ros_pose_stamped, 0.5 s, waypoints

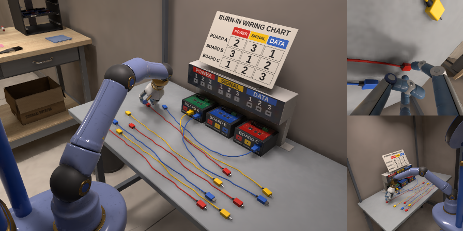R 614 341 885, 8 52 -85, 12 84 53, 34, tips 0 29 103, 20 12 146, -20 11 146. Base. Camera -133 -618 1569, 59 61 -53, 73 -68 3
pose: {position: {x: 0.6142, y: 0.3409, z: 0.8851}, orientation: {x: 0.067, y: 0.960, z: 0.273, w: 0.023}}
gripper: {position: 0.0338}
thumb: {thumb_x: 0.0000, thumb_y: 0.0285, thumb_z: 0.1026}
index: {index_x: 0.0199, index_y: 0.0115, index_z: 0.1461}
middle: {middle_x: -0.0201, middle_y: 0.0114, middle_z: 0.1460}
base: {forward: 0.0000, left: 0.0000, turn_left: 0.000}

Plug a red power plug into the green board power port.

pose: {position: {x: 0.6142, y: 0.3397, z: 0.8721}, orientation: {x: 0.071, y: 0.959, z: 0.273, w: 0.025}}
gripper: {position: 0.0336}
thumb: {thumb_x: 0.0000, thumb_y: 0.0284, thumb_z: 0.1023}
index: {index_x: 0.0198, index_y: 0.0115, index_z: 0.1462}
middle: {middle_x: -0.0201, middle_y: 0.0108, middle_z: 0.1452}
